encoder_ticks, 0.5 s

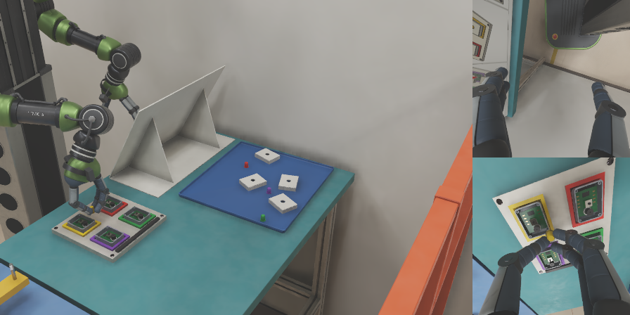R joints -15 -30 114 -28 -107 -48, 238 -224 930, 7 5 -100, 47 88 8, 2, tips 0 -11 145, 12 11 146, -12 6 145. L joints -4 -49 124 0 -108 -1, 99 220 945, 12 -1 -99, -99 9 -12, 126, tips 0 75 145, 12 -74 147, -12 -74 147. Torso joints 832. Base. Camera 872 -1138 1695, -23 83 -50, 96 27 1
1872,1707,3346,1734,829,1499,2,0,-11,145,12,11,146,-12,6,145,1999,1489,3461,2044,819,2040,126,0,75,145,12,-74,147,-12,-74,147,832,0,0,2048

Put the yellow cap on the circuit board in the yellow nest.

1905,1657,3347,1716,898,1473,0,0,-8,143,12,5,144,-12,5,145,1999,1489,3461,2044,819,2040,126,0,75,145,12,-74,147,-12,-74,147,832,0,0,2048
